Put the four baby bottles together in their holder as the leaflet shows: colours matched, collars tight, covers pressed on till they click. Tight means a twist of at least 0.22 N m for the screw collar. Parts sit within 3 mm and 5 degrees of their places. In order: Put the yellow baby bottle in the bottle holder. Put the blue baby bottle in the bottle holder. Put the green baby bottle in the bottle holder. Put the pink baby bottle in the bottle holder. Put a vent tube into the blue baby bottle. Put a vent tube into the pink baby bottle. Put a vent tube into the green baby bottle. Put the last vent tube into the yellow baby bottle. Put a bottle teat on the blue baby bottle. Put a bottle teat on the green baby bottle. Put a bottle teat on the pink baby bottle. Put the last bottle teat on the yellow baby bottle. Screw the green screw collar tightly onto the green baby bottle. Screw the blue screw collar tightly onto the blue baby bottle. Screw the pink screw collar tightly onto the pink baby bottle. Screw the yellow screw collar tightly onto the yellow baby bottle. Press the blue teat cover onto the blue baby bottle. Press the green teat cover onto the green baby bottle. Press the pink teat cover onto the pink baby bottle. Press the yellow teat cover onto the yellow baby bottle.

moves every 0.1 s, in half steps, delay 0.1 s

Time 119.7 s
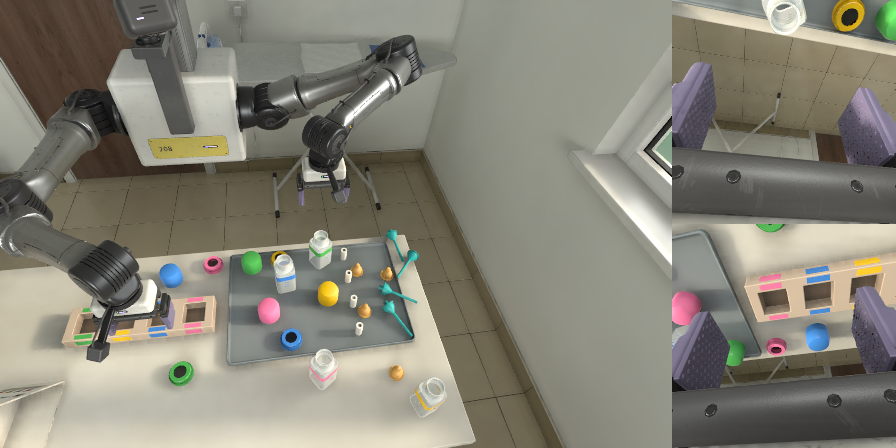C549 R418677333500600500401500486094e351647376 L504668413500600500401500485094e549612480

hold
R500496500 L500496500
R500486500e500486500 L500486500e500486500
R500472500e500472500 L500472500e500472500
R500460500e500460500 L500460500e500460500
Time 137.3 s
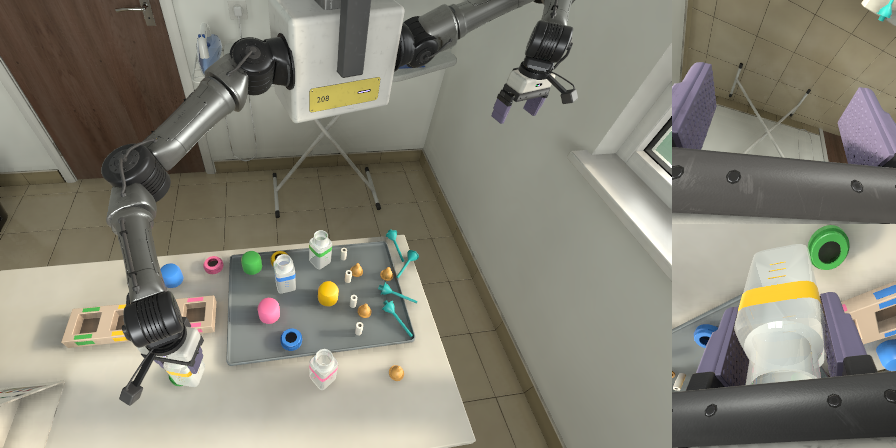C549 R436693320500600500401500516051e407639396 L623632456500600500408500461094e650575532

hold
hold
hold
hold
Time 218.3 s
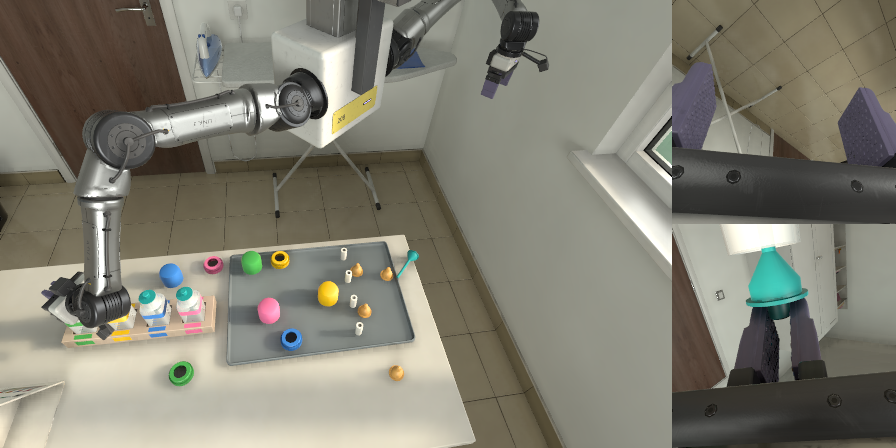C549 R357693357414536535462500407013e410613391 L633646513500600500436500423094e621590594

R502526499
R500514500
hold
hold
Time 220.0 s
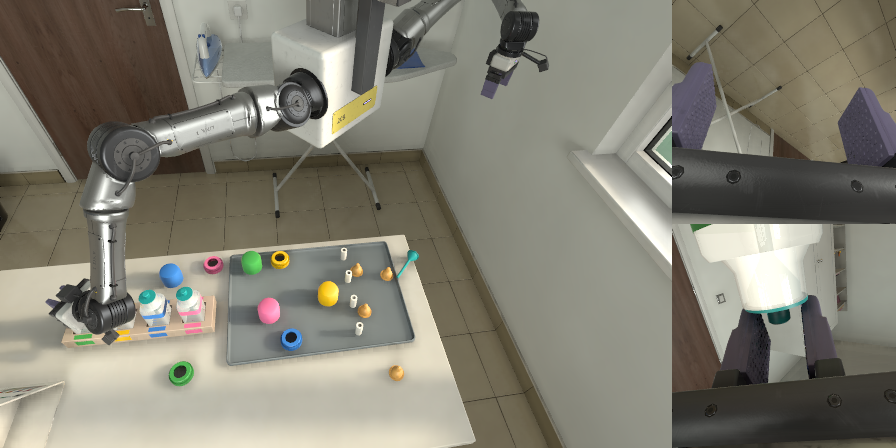C549 R357698357414536535462500407027e411617389 L633646513500600500436500423094e621590594

R552452485496492493500e484458531
R565444491494484487500
R592456498493478481500
R619478500494474478497
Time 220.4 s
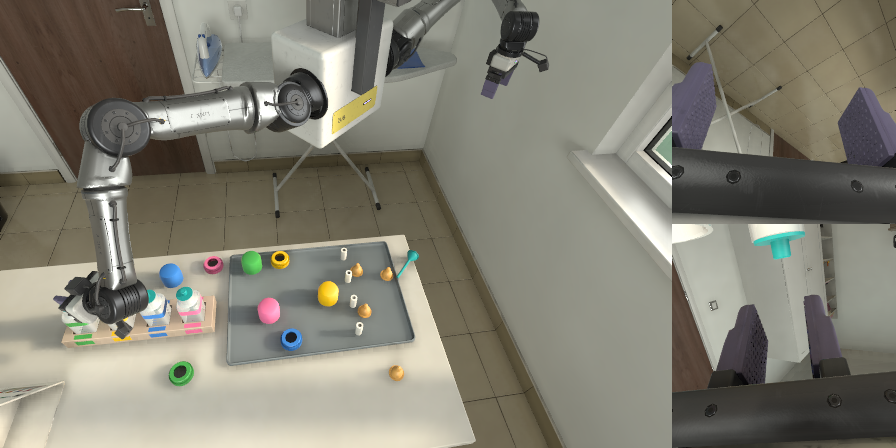C549 R369688355414543527470500405031e408609395 L632646513500600500436500423094e621590594

R638500503495474477500
R643510505497476479500
R641518506497478479500e498512497
R638522508499478479500
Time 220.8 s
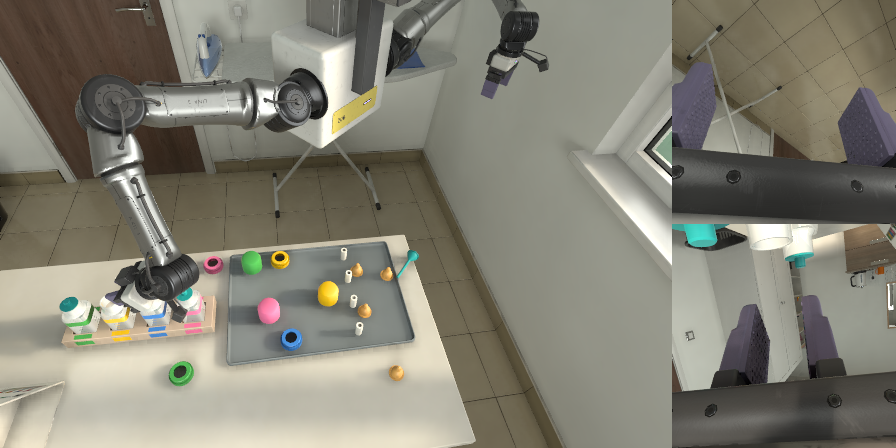C549 R397688356418556510488500401028e406602400 L633646513500600500436500423094e621590594

R639524510499478479500
R639526510499478479500
R642526510501478478500
R643524509502478480500
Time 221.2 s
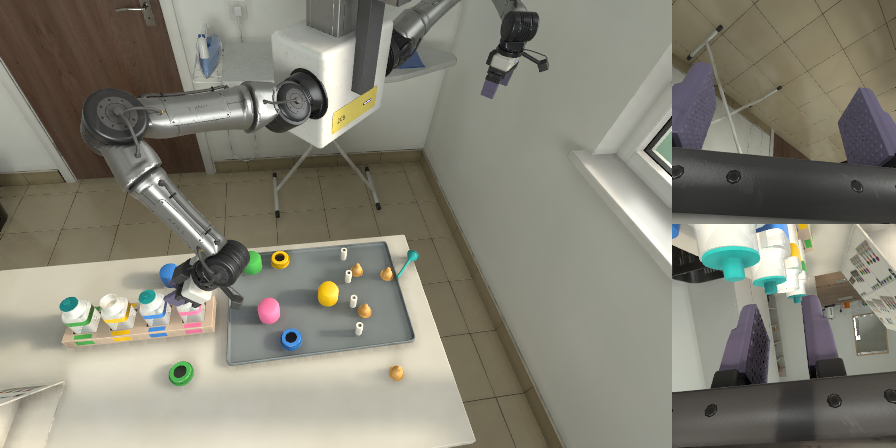C549 R426692358426567497504499400028e408607396 L633646513500600500436500423094e621590594

R645522508504478479500
R646522510504478479500
R644524514505478481500
R641526517505478481500
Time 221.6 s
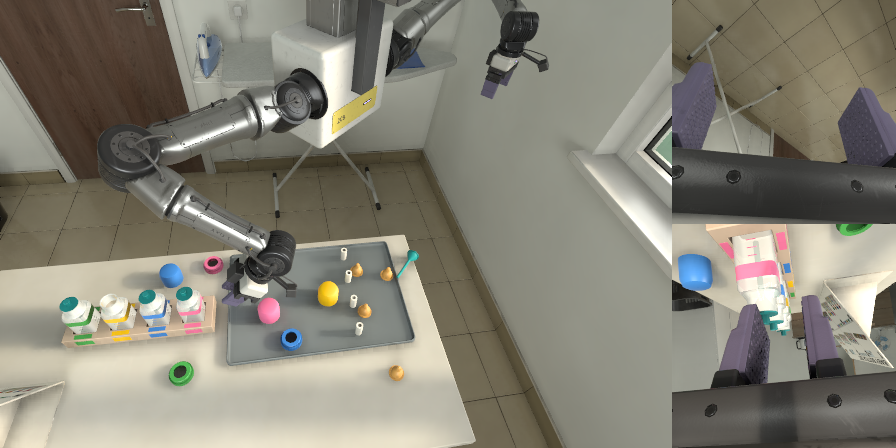C549 R455697360438577488520500402028e414619386 L632646513500600500436500423094e621590594

R639526521506478480500
R637526525506478480500
R632526530506478480500
R631524535506476480500e578570460
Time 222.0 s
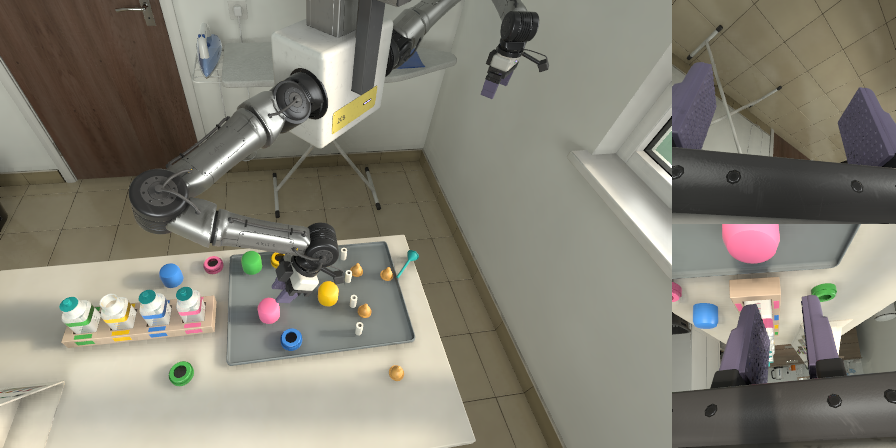C549 R484702365451586482535500406028e426636375 L632646513500600500436500423094e621590594

R631522542507476481500e589566462
R632522549509476480500
R629524555510478482500
R624524558510478482500
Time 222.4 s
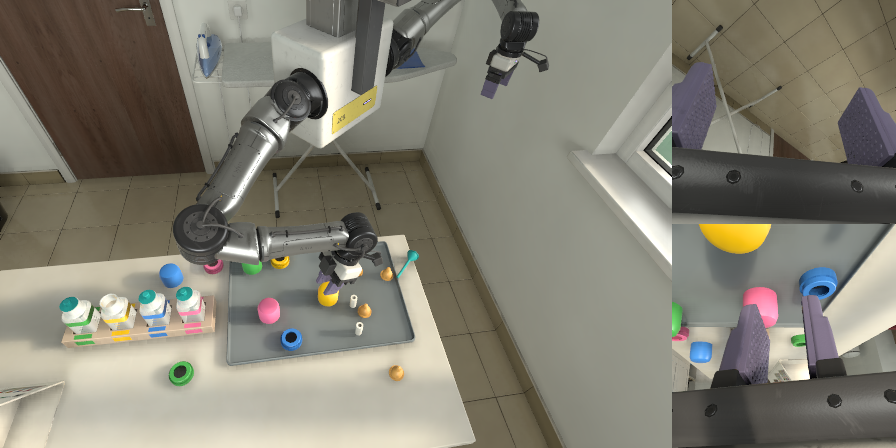C549 R511706374467592481550500414028e444650367 L633646513500600500436500423094e621590594

R618522564511478484500
R618520571513476483500
R618520576513476483500
R619518580513478483500
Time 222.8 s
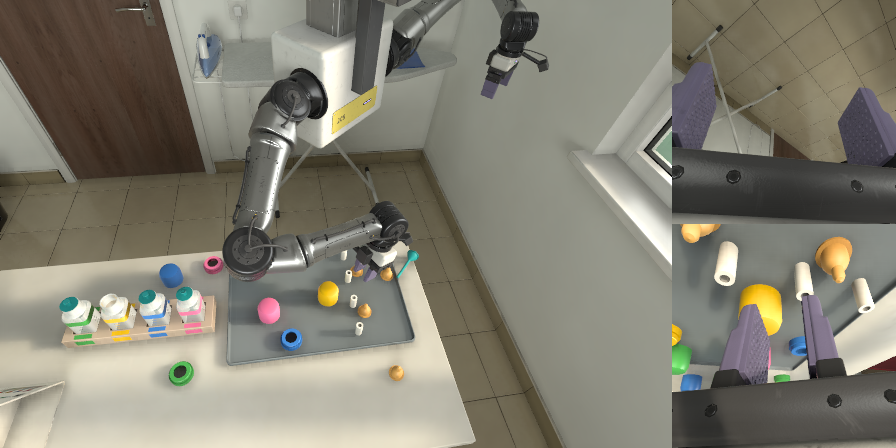C549 R536711388481597484564500423028e466664365 L632646513500600500436500423094e621590594

R618518583514478485500
R616518584514478485500
R606524579515478486500
R591528569513478487500e580526529
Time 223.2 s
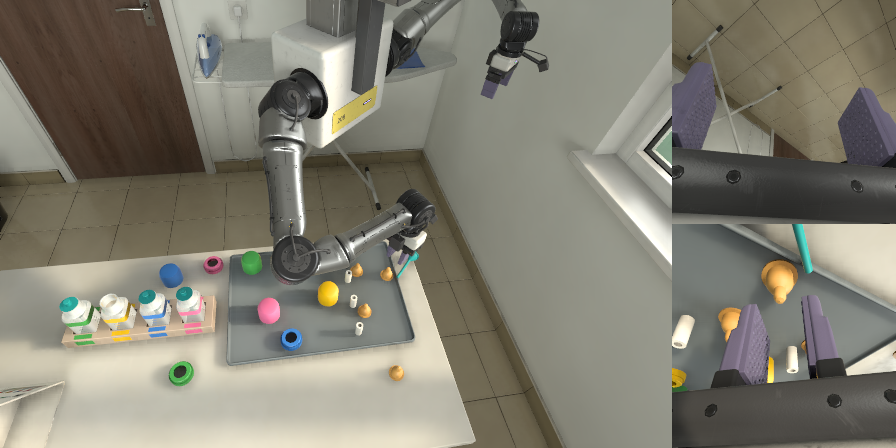C549 R560715406493599492575500434028e489674370 L633646513500600500436500423094e621590594

R563530546511484491500
R536528525508490493500
R512518509505494497500
hold
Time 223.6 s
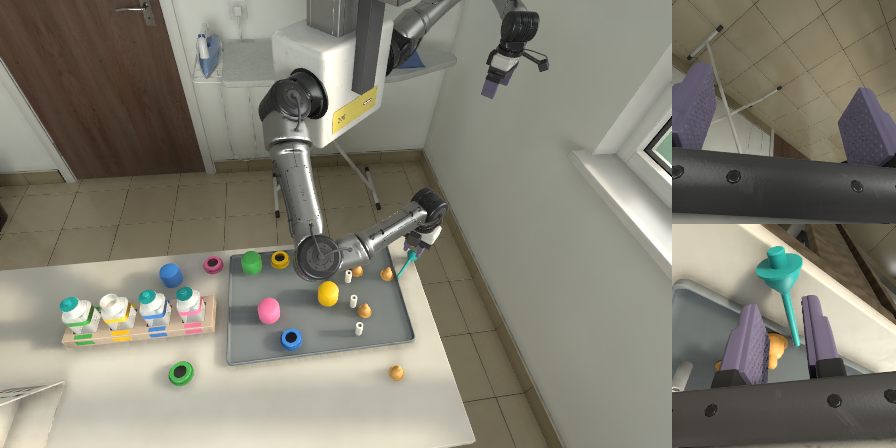C549 R572720415499600499582500442028e501679375 L633646513500600500436500423094e621590594

hold
hold
hold
hold
R512504516
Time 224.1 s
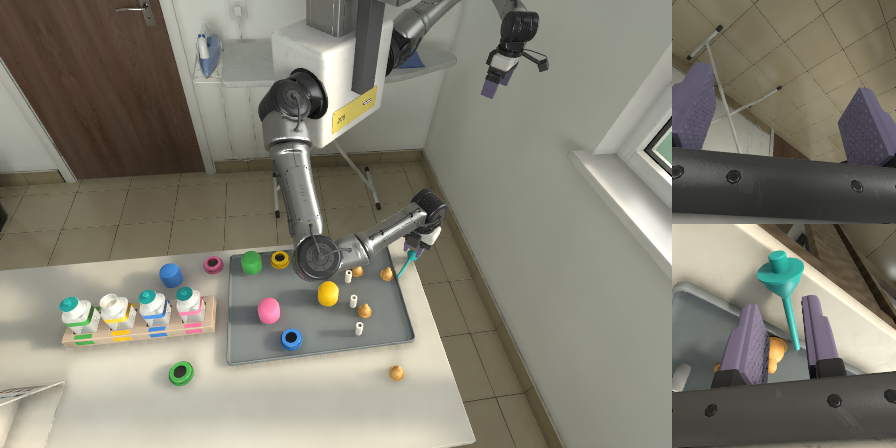C549 R572721415499600499582500443028e501679375 L633646513500600500436500423094e621590594

R524510532501502497500
R530520542
R528530539500502500500
R517540525
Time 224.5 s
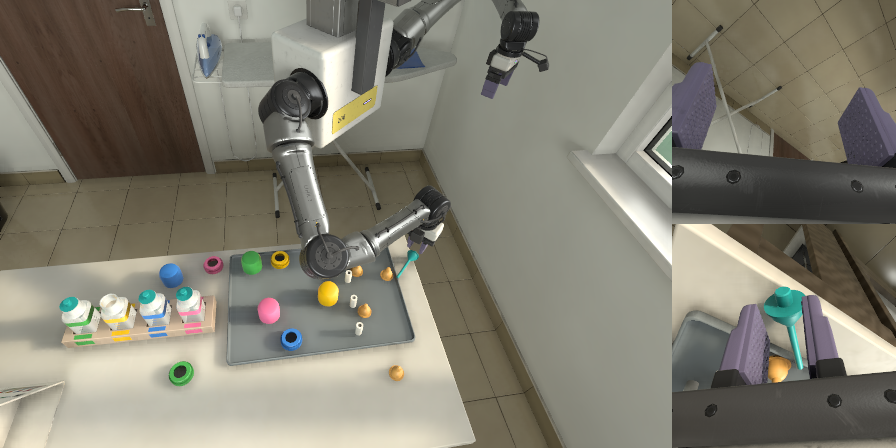C549 R576724421500600500582500442028e505682378 L633646514500600500436500423094e621590594

R505544509
R497538499
R496524498
R501510497
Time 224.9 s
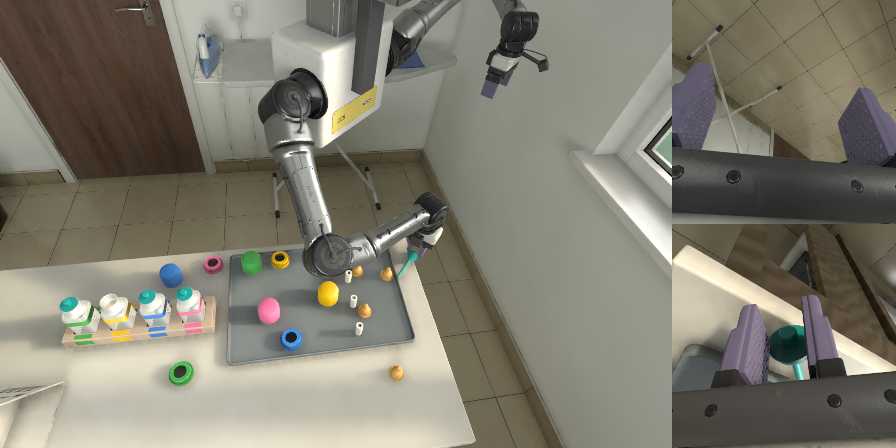C549 R577732423499600499581500442028e507686381 L632646513500600500436500423094e621590594

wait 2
R498500501500500500480
hold
R500502500
hold
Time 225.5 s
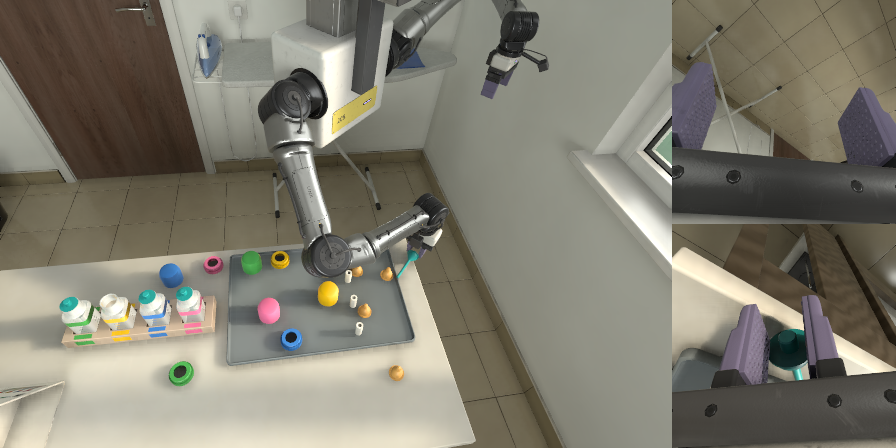C549 R577732423500600500581500442028e507686382 L632646513500600500436500423094e621590594

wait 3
R500500500500500500495
hold
hold
R500482500
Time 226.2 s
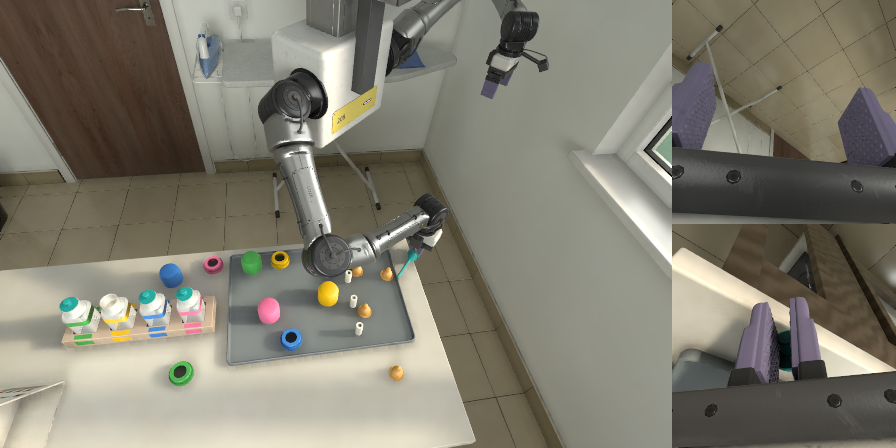C549 R577733423500600500581500442012e507686382 L633646513500600500436500423094e621590594

R500464500
R502448499
R500446500
R500456500
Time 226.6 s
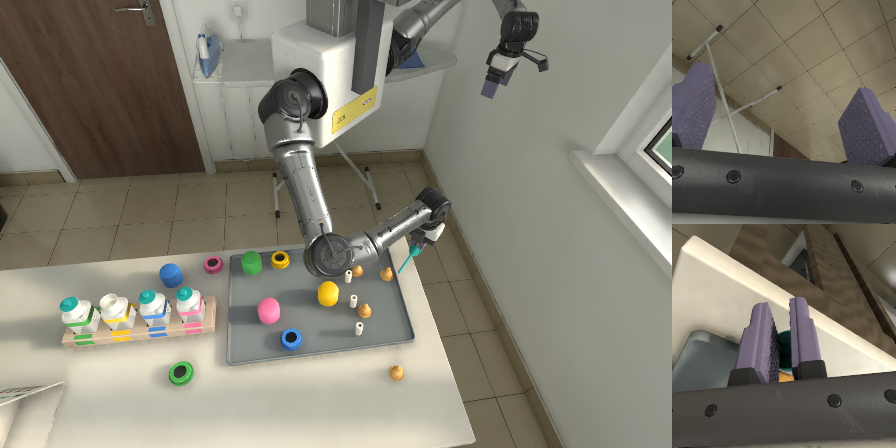C549 R578725423500600499581500442012e508684380 L633646513500600500436500423094e621590594

R499472498
hold
hold
hold
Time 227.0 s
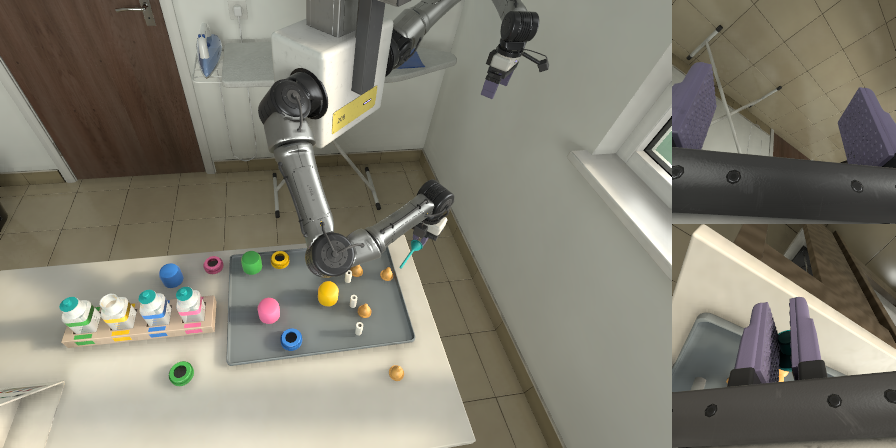C549 R577720423500600500581500442012e509682379 L632646513500600500436500423094e621590594

hold
R500480500
R500464500
R502470499
hold
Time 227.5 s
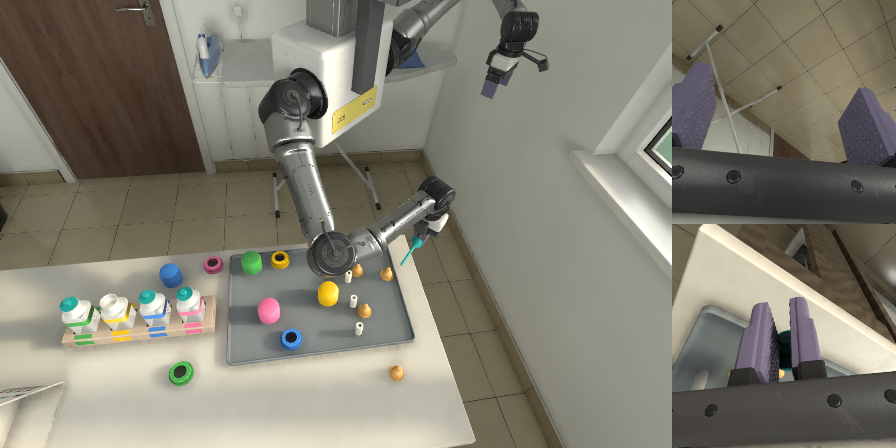C549 R577715423500600499581500442012e509680378 L633646513500600500436500423094e621590594

hold
hold
R500500500 B500500497
B499498487
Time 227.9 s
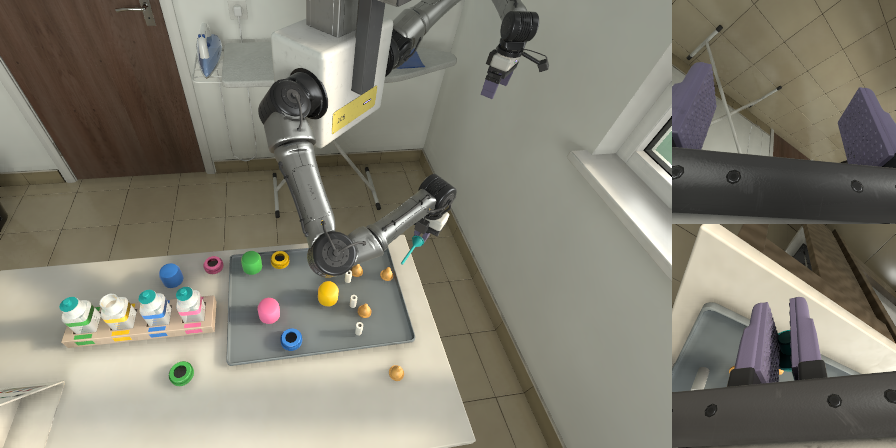C549 R577715423500600500581500442012e510680378 L632646513500600500436500423094e621590594

B497497474
B495495459
B494493447
B494491437
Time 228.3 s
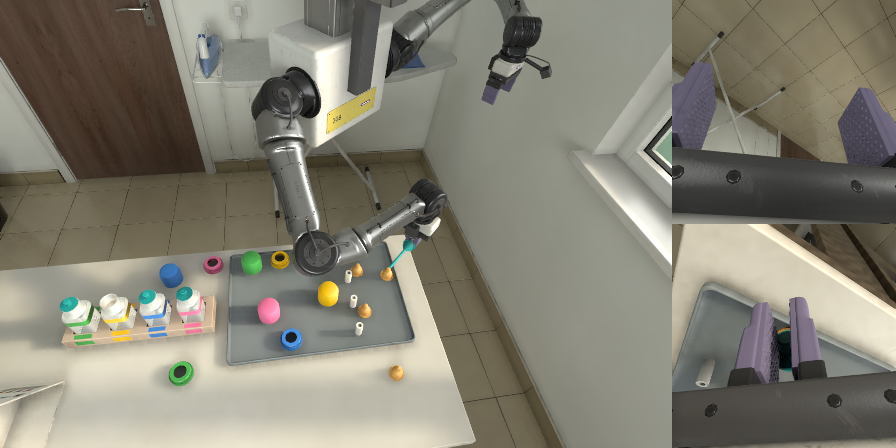C549 R568715417500600500576500435012e500680378 L631646503500600500430500429094e626590586

B493490430
B493490424
B493489421
B494488422
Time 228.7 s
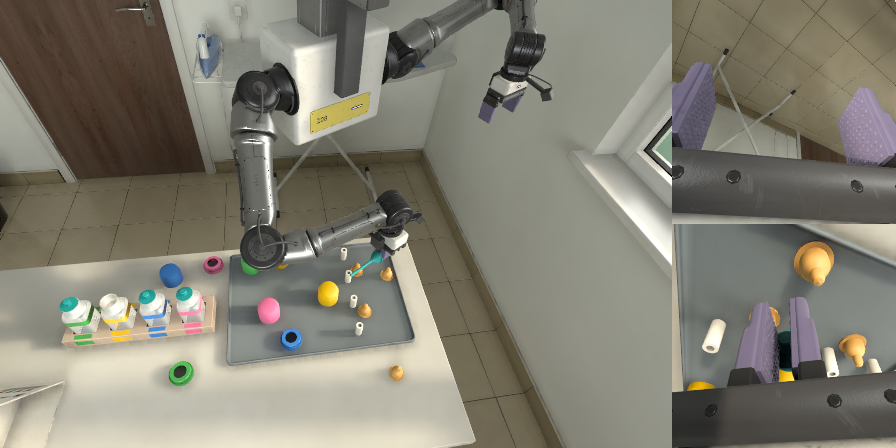C549 R544715405500600500561500421012e471680381 L623646476500600500417500445094e635590560

B495488425
B496489432
B497491440
B498492451
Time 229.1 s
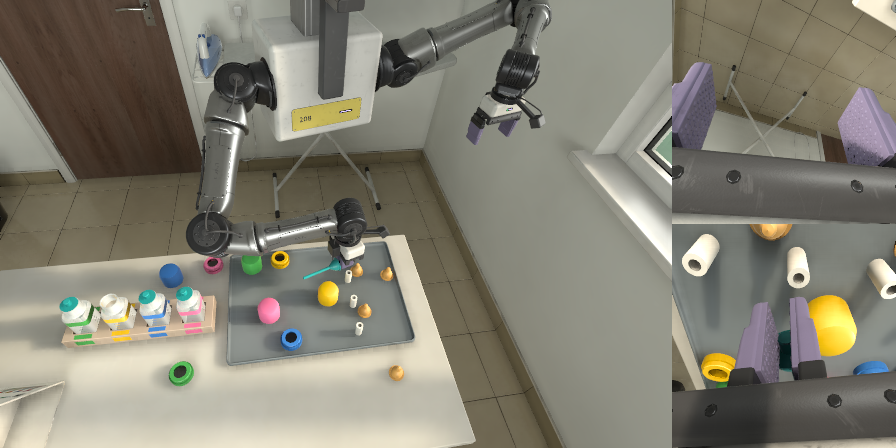C549 R518715398500600500543500410012e440680390 L610646451500600500407500463094e639590530

B499494463
B500496477
B500499490
hold
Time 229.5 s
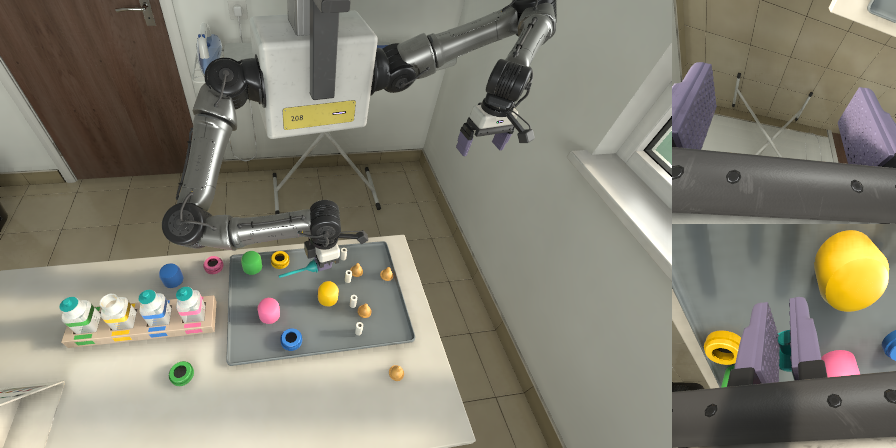C549 R505715396499600500535500406012e425680397 L602646440500600500404500473094e638590513

hold
hold
hold
hold
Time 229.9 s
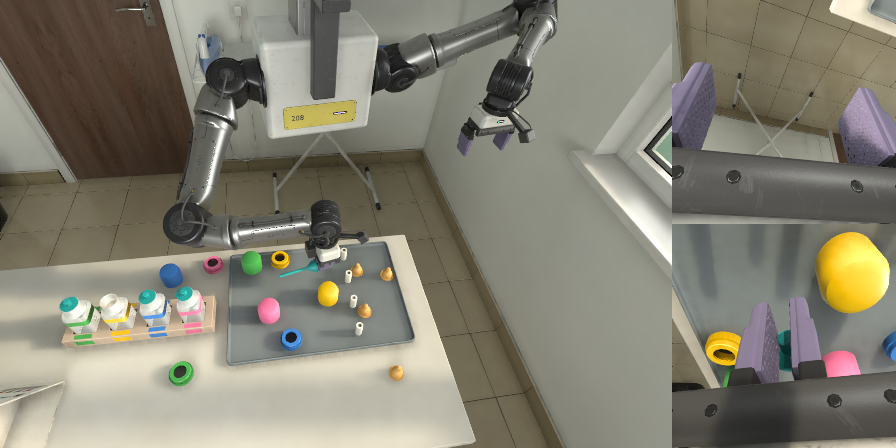C549 R506715396499600500535500406012e425680397 L602646440500600500404500472094e638590513

hold
hold
hold
R484486496502512492500
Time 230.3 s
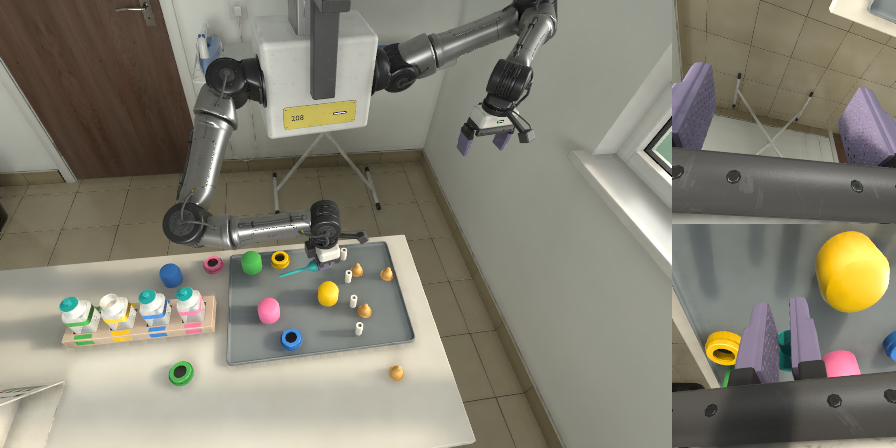C549 R506715396499600500535500406012e425680397 L602646440500600500404500472094e638590513

R462470491505526481500
R429458482507540470500
R405452478507550461500
R391450470502556457500
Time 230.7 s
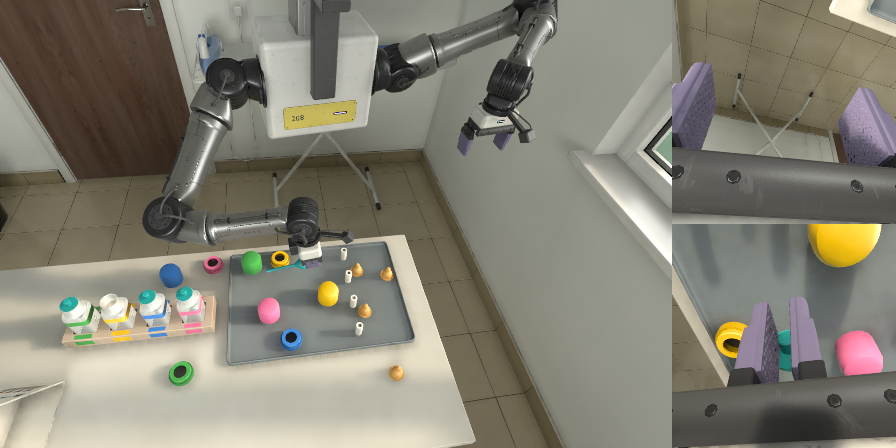C549 R496708393515599502514500401012e413679401 L603646440500600500404500472094e638590513

R385452464497556457500
R380454460493556457500
R379456459490556457500
R377458460485558460500
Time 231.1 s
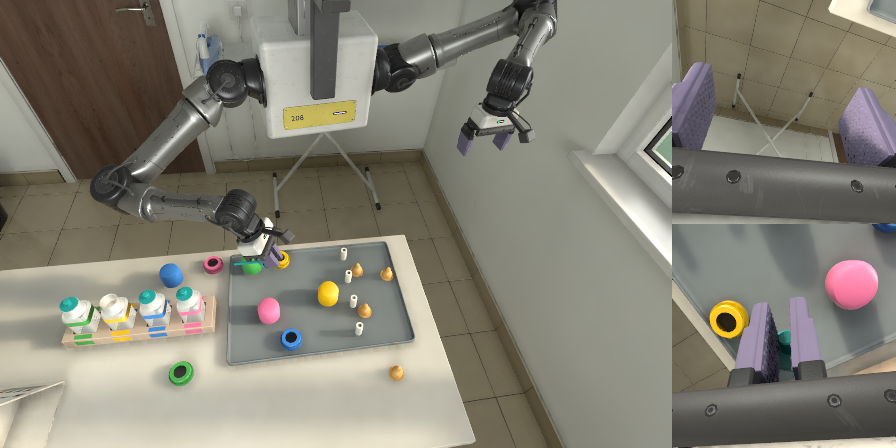C549 R472698386543589487473499404012e380671417 L602646440500600500404500472094e638590513

R377456460482558462500
R381456457477554465500
R385456457474550469500
R398460463476544475500
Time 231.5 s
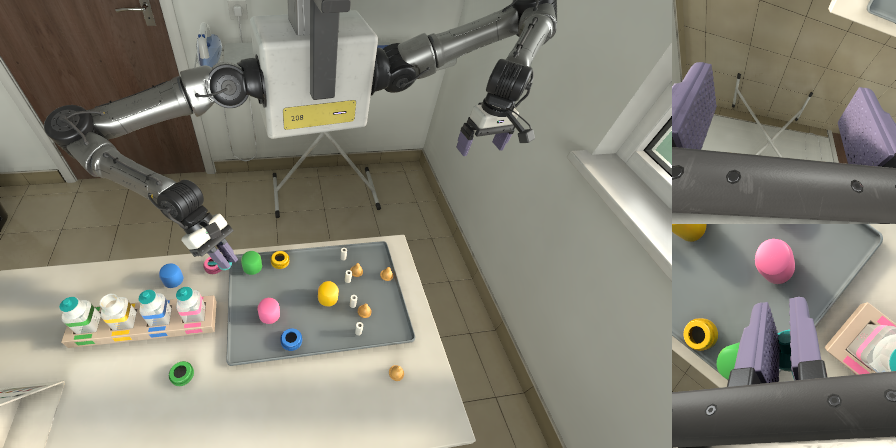C549 R447690377554572456437499422012e356645439 L602646440499600500404500473094e638590513

R412464471478538478500e486400546
R422470475480534482500e486448550
R416470473478536483500e486474555
R410472475476538484500e488488554
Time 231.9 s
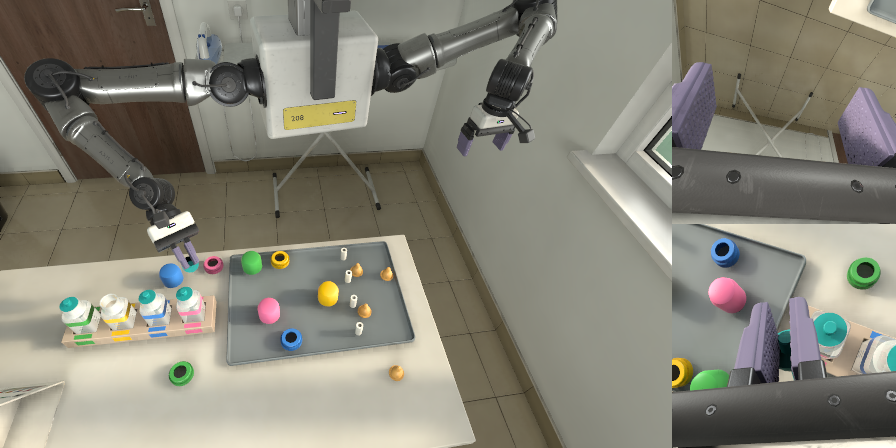C549 R429682370548556432419499442012e351623449 L603646440500600500404500472094e638590513

R410470475475538485500
R401466471468544486500
R383460465462552488500
R373456464458556488500
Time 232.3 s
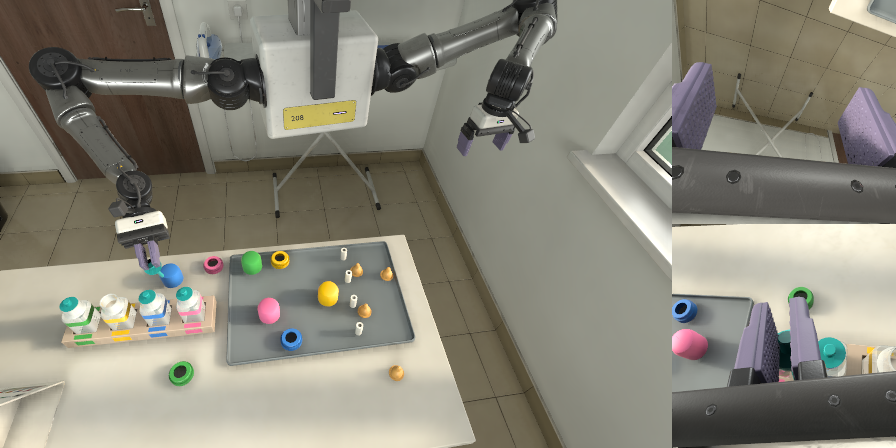C549 R409676365529536411405499468012e349622460 L602646440500600500404500472094e638590513

R373460464456556494500
R394472471461550498500
R426490482469540500500
R460500492482526501500
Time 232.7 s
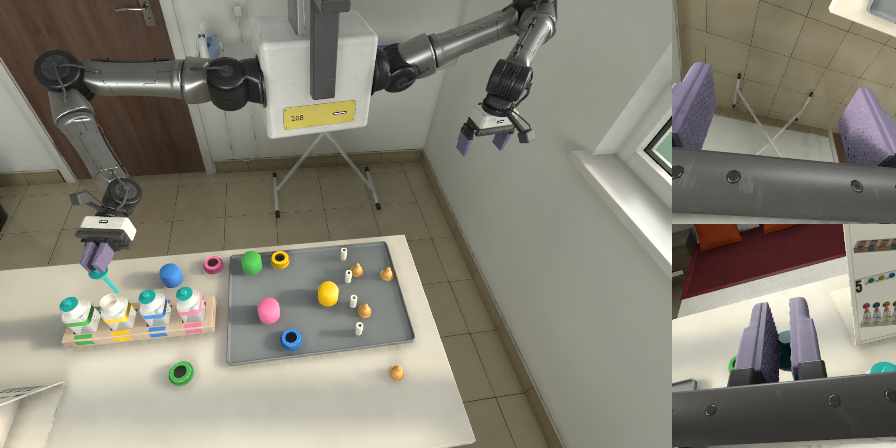C549 R385669358496508400400500504012e348625464 L602646440500600500404500472094e638590513

R484502496491512501500
hold
hold
hold
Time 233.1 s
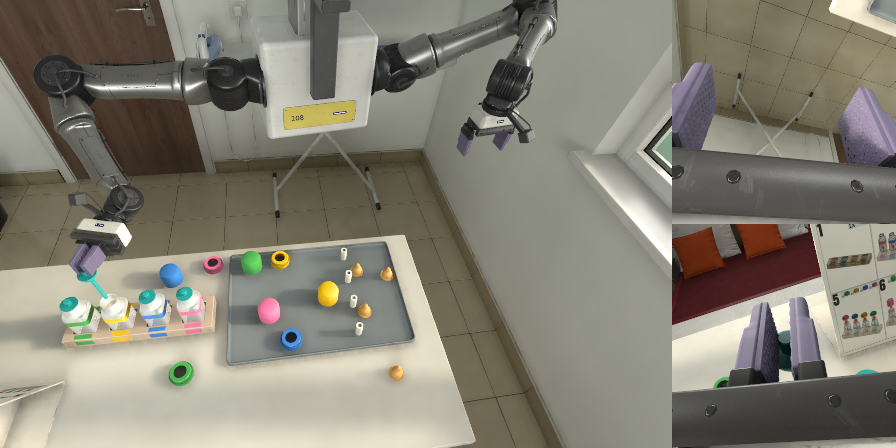C549 R381669357487502401401500513012e348627462 L602646440500600500404500472094e638590513

R501518502
R501540502
R499564503501500502500
R498580501
